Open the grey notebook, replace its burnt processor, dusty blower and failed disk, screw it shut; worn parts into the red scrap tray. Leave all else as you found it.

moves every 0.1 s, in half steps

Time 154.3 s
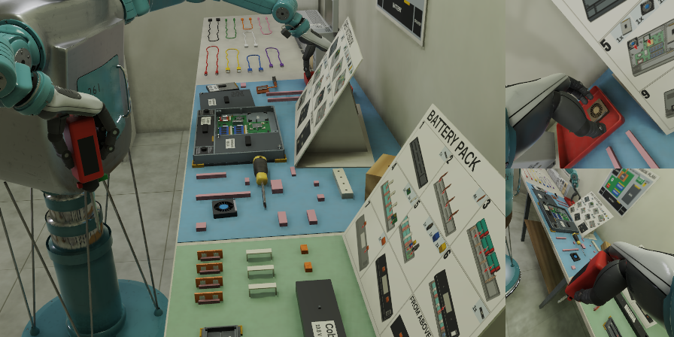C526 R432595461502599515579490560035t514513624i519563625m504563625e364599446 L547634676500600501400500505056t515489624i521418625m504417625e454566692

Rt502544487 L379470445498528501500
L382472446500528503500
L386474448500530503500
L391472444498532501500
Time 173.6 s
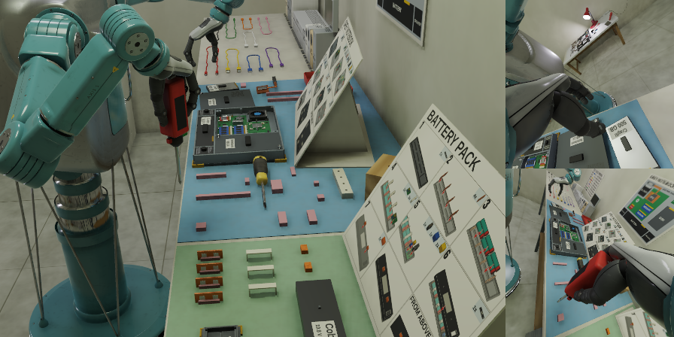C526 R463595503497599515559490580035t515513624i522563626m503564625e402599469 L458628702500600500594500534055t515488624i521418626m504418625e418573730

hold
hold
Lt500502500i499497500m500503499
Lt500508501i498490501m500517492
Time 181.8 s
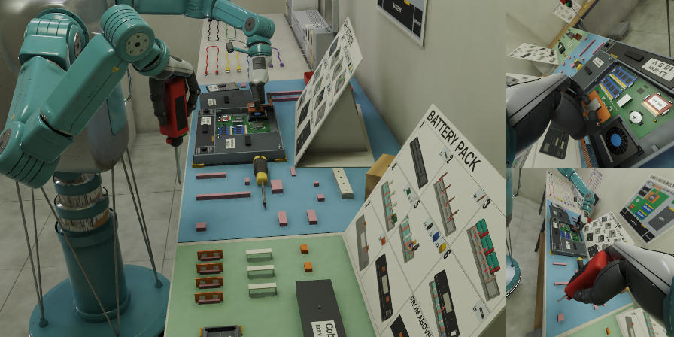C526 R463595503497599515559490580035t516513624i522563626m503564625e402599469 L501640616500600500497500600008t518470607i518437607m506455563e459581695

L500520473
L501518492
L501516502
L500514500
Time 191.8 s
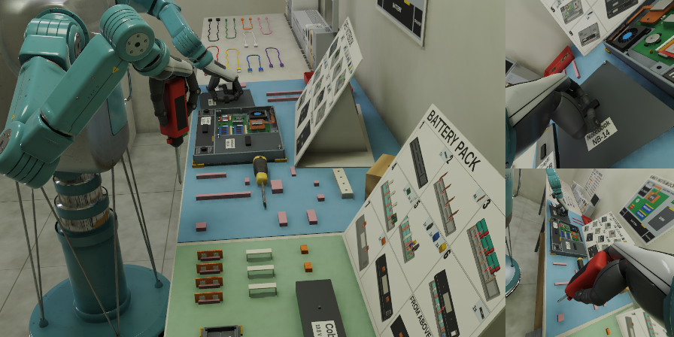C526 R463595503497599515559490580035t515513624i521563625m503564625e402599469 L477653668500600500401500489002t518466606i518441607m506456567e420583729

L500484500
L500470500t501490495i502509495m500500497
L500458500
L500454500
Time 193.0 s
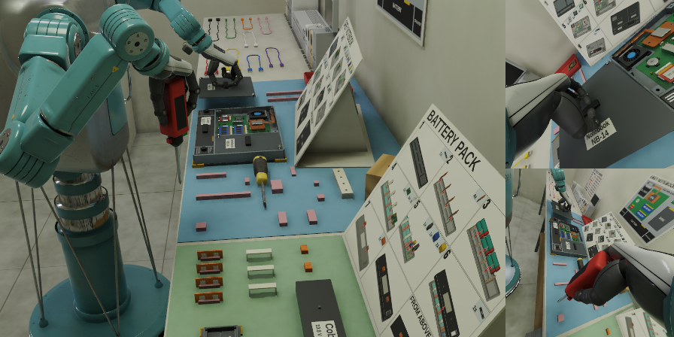C526 R463595503497599515559490580035t515513624i521563625m503564625e402599469 L477640666500600500401500489002t518465606i519441608m506455563e421579729

L525462409502502499500e602504449
L525476404e608506434
L526488401500502497500e603512423
L529498401500502497500e592518416
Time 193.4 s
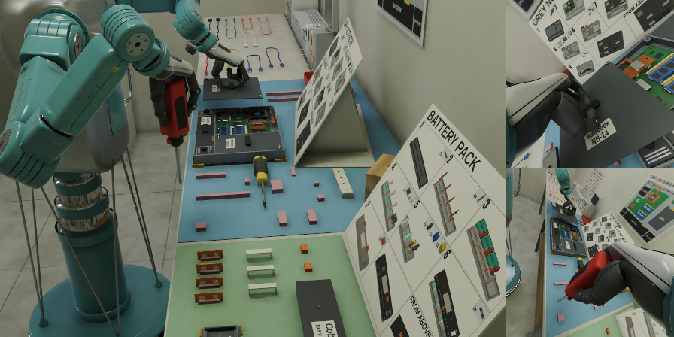C526 R463595503497599515559490580035t515513624i521563625m503564625e402599469 L483635644501600501400501490002t518465606i519441608m506455563e442581716

L530504400e582520409
L530506400500500497500e572518406
L530508403500502497500e559516408
L527510412500502497500e547514412
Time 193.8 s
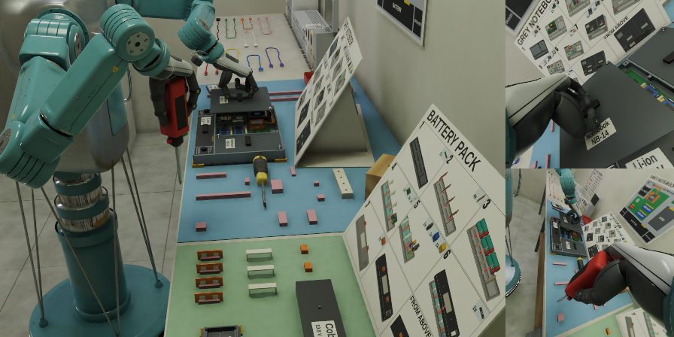C526 R463595503497599515559490580035t515513624i521563625m503564625e402599469 L489636623502600502400502491002t518465606i519441608m506455563e457585696

L519518436e529516436
L511526462e514516462
L506522485
L502516496
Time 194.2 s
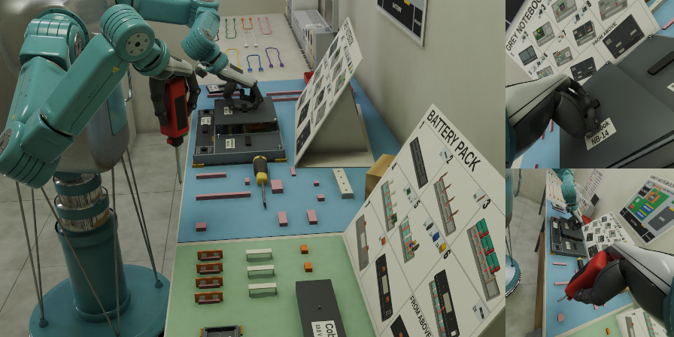C526 R463595503497599515559490580035t515513624i521563625m503564625e402599469 L492641616503600502400503491002t518465606i519441608m506455563e461587686

L500514500
L500512500
L500508500
hold
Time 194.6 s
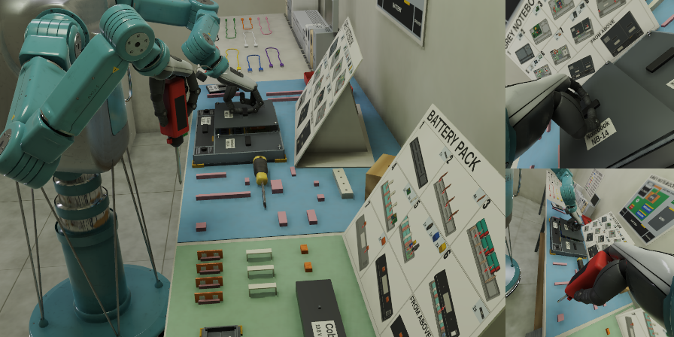C526 R463595503497599515559490580035t515513624i521563625m503564625e402599469 L492643616503600501400503491002t518465606i519441608m506455563e461589686

hold
hold
hold
hold
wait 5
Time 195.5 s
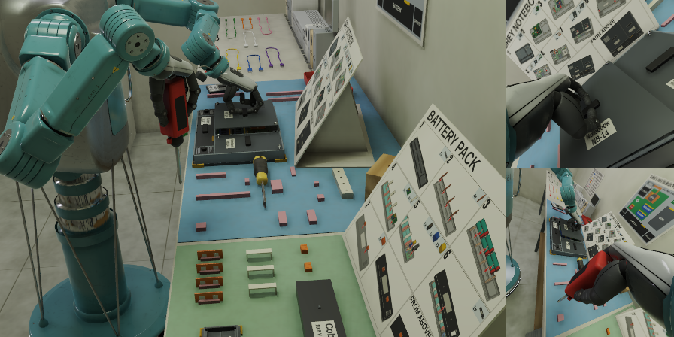C526 R463595503497599515559490580035t515513624i521563625m503564625e402599469 L492643616503600501400503491002t518465606i519441608m506455563e461589686

L500504503
L501508504502502499500
L501512504
L501512502
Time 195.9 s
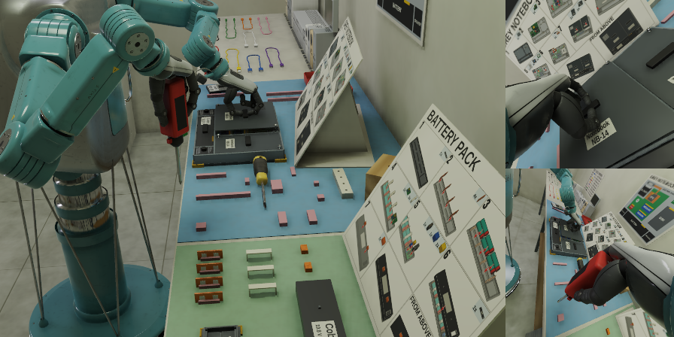C526 R463595503497599515559490580035t515513624i521563625m503564625e402599469 L492645616504600502400504492002t518465606i519441608m506455563e461590687

Rt505544486m502484493 L500510500
L500508500
L500506500
Ri499470485m500486494 L502504499
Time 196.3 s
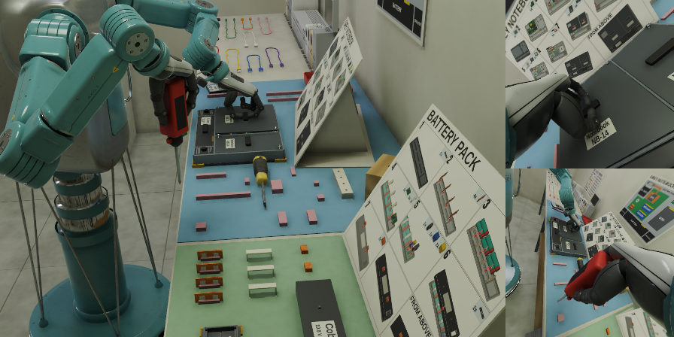C526 R463595503497599515559490580035t515513624i521563625m506564625e402599469 L492647616504600502400504492002t518465606i519441608m506455563e460591687

L502502499
L500502500
Ri500471486 L498504501
L498504501
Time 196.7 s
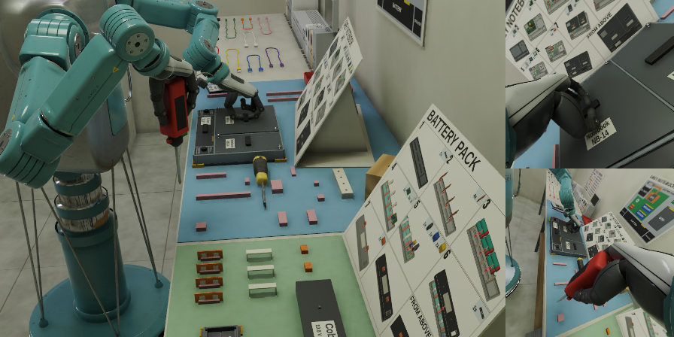C526 R463595503497599515559490580035t515513624i521563625m506564625e402599469 L492648616504600502400504492002t518465606i519441608m506455563e460591686

L498506501
L500506500
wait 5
L500500500
hold
hold
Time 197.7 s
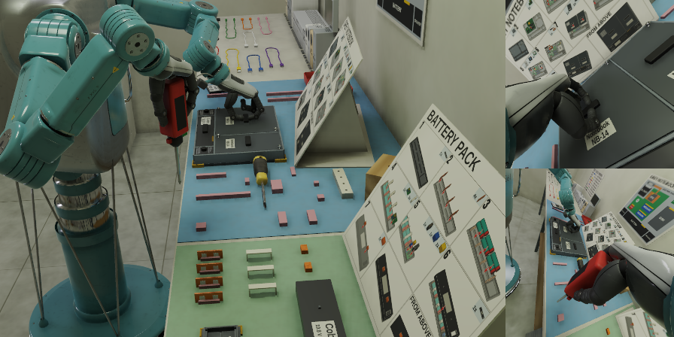C526 R463595503497599515559490580035t515513624i521563625m506564625e402599469 L492648616504600502400504492002t518466606i519441607m506455563e460592686

hold
Lt501495498i500506497
L500502500t500499500i500501500
L498502501t500501500i500499500
Lt500502500i500498500
Lt500503501i500498500
Rt506544486i499470486 Lt500504501i500497500
Lt500507501i500495500m500501503
Lt500507501i499496500m500501507
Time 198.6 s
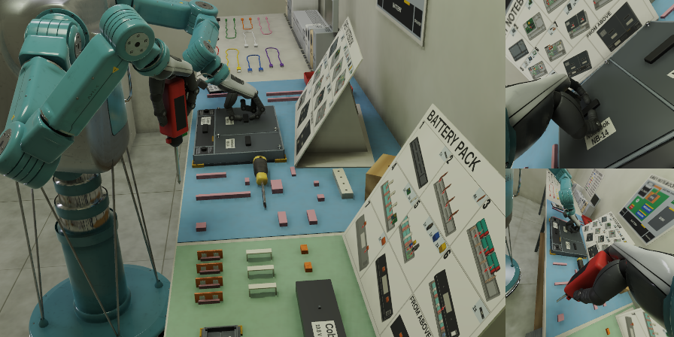C526 R463595503497599515559490580035t517513624i519563625m506563625e402599469 L492648616504600502400504492008t518469606i519436608m506456564e460592686

Lt499506501m500502507
Rt503544486i501471486 Li499499500m500500506
Lt499503500m500500505
hold
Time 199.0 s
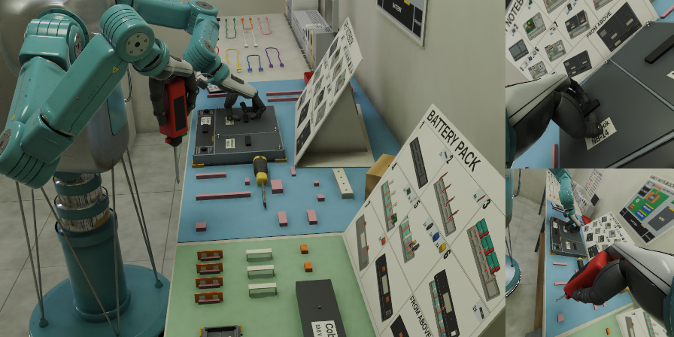C526 R463595503497599515559490580035t518513624i519563625m506563625e402599469 L492648616504600502400504492014t517474606i518434608m506457572e460592686

L500498500
L500488500t500502501
Rt501544486 L500474500498500501500t500499500i500501499
L500462500496500505500t500495499i500505498m500500498
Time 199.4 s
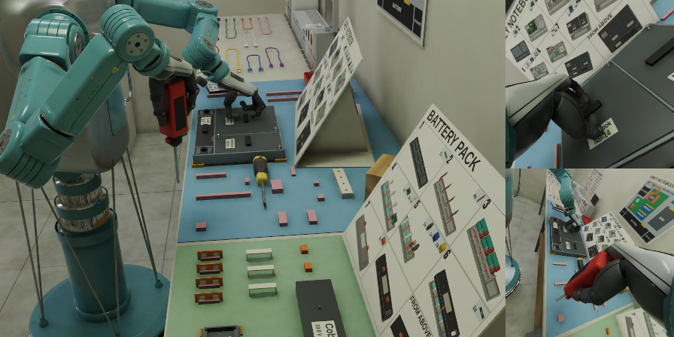C526 R463595503497599515559490580035t518513624i519563625m506563625e402599469 L492646616503600502400503492015t517476606i518434607m506457574e460591687

L500464500498500507500t500497500i499500500m500500501
L500478500
L500494500
hold
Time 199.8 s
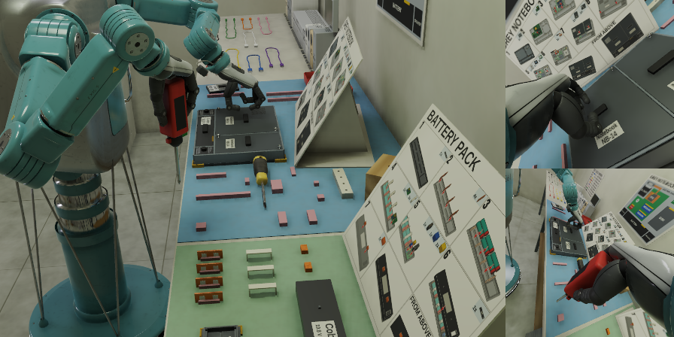C526 R463595503497599515559490580035t516513624i520563625m506563625e402599469 L492641616500600501400500492012t517473606i517434607m506457574e461588687

hold
hold
L503494460
L507488420500502500500e528496424
L505484389e531492397
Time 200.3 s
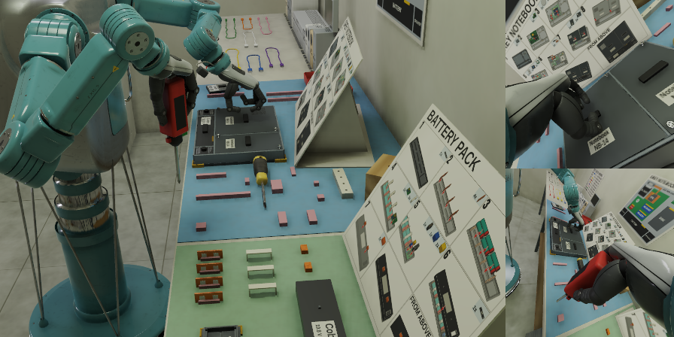C526 R463595503497599515559490580035t516513624i520563625m506563625e402599469 L493640608500600500400500493012t517473606i517434607m506457575e463588680

L501482382500504500500e523494388
L503484383e515496386
L505492394e505496396
L506512421499502498500
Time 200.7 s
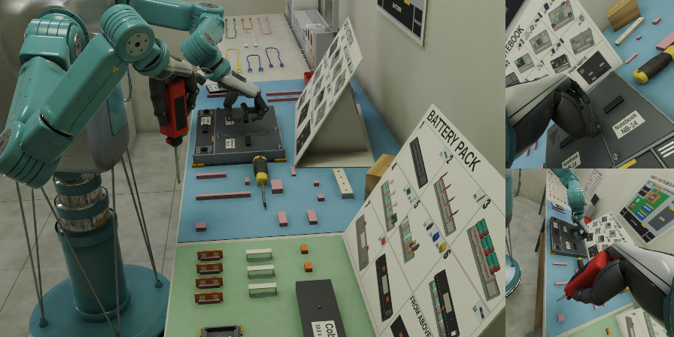C526 R463595503497599515559490580035t516513624i520563625m506563625e402599469 L493637584499600501400500494012t517473606i517434607m506457575e467587656

L502530453
L501528482
hold
hold
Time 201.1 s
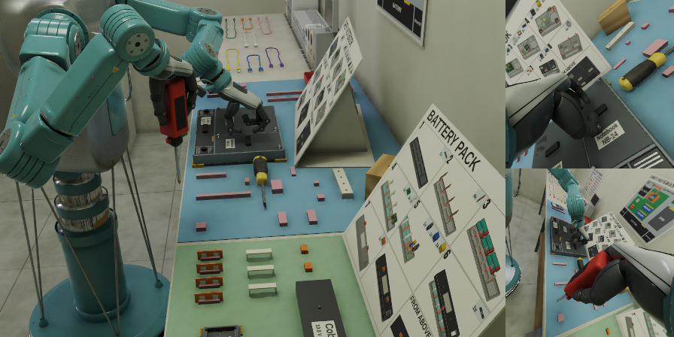C526 R463595503497599515559490580035t516513624i520563625m506563625e402599469 L494641578500600501400500495012t517473606i517434607m506457575e466589650

Rt501544486
hold
hold
L500516500
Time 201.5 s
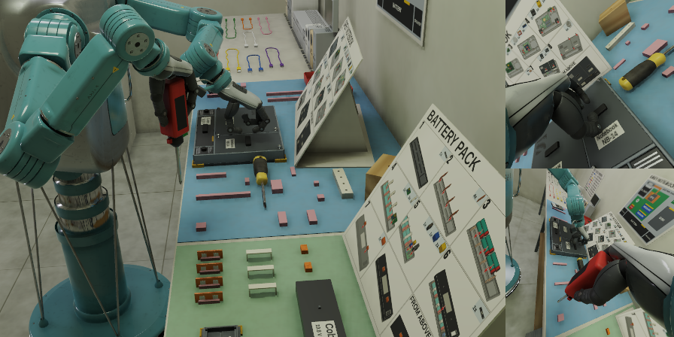C526 R463595503497599515559490580035t514513624i520563625m506564625e402599469 L494641578500600500400500495012t517473606i517434607m506457575e466589650

L502528499
L502528499
L500520500e494520502
L500518500498500501500e492524503
